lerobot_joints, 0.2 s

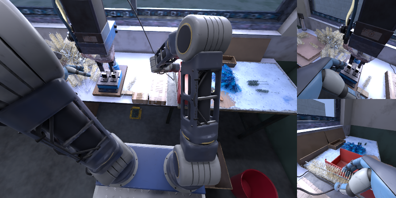R joints -6 35 14 111 89 -52 12, 766 -105 949, 67 3 -74, 2 -100 -2, 28, tips 13 18 104, 18 59 105, 3 58 105, -10 54 103. L joints 52 2 -3 131 75 48 -39, 547 329 1086, 47 -68 -56, -68 -69 26, 81, tips 13 10 103, 18 -89 104, 3 -89 105, -11 -90 102. Torso joints 505. Camera 134 5 1485, 57 4 -82, 7 -100 0
{"right_j1.pos": -5.6, "right_j2.pos": 34.8, "right_j3.pos": 14.4, "right_j4.pos": 111.1, "right_j5.pos": 89.5, "right_j6.pos": -52.5, "right_j7.pos": 12.4, "right_grip.pos": 35, "right_thumb_x.pos": 12.9, "right_thumb_y.pos": 17.6, "right_thumb_z.pos": 104.2, "right_index_x.pos": 18.2, "right_index_y.pos": 58.9, "right_index_z.pos": 105.4, "right_middle_x.pos": 3.3, "right_middle_y.pos": 57.7, "right_middle_z.pos": 105.3, "right_ring_x.pos": -10.2, "right_ring_y.pos": 53.5, "right_ring_z.pos": 102.6, "left_j1.pos": 51.8, "left_j2.pos": 2.4, "left_j3.pos": -3.1, "left_j4.pos": 131.4, "left_j5.pos": 75.0, "left_j6.pos": 48.3, "left_j7.pos": -38.8, "left_grip.pos": 100, "left_thumb_x.pos": 12.6, "left_thumb_y.pos": 10.3, "left_thumb_z.pos": 103.3, "left_index_x.pos": 17.8, "left_index_y.pos": -89.0, "left_index_z.pos": 104.3, "left_middle_x.pos": 3.4, "left_middle_y.pos": -89.5, "left_middle_z.pos": 105.3, "left_ring_x.pos": -10.6, "left_ring_y.pos": -90.1, "left_ring_z.pos": 102.1, "t1.pos": 505.0}

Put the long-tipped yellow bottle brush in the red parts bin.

{"right_j1.pos": 1.9, "right_j2.pos": 31.9, "right_j3.pos": 12.5, "right_j4.pos": 114.7, "right_j5.pos": 83.1, "right_j6.pos": -41.4, "right_j7.pos": 15.5, "right_grip.pos": 17, "right_thumb_x.pos": 13.8, "right_thumb_y.pos": 29.8, "right_thumb_z.pos": 101.6, "right_index_x.pos": 17.7, "right_index_y.pos": 51.3, "right_index_z.pos": 103.6, "right_middle_x.pos": 3.4, "right_middle_y.pos": 54.0, "right_middle_z.pos": 104.3, "right_ring_x.pos": -10.1, "right_ring_y.pos": 52.8, "right_ring_z.pos": 102.5, "left_j1.pos": 51.8, "left_j2.pos": 2.4, "left_j3.pos": -3.1, "left_j4.pos": 131.4, "left_j5.pos": 75.0, "left_j6.pos": 48.2, "left_j7.pos": -38.9, "left_grip.pos": 100, "left_thumb_x.pos": 12.6, "left_thumb_y.pos": 10.3, "left_thumb_z.pos": 103.3, "left_index_x.pos": 17.8, "left_index_y.pos": -89.0, "left_index_z.pos": 104.3, "left_middle_x.pos": 3.4, "left_middle_y.pos": -89.5, "left_middle_z.pos": 105.3, "left_ring_x.pos": -10.6, "left_ring_y.pos": -90.1, "left_ring_z.pos": 102.1, "t1.pos": 505.0}
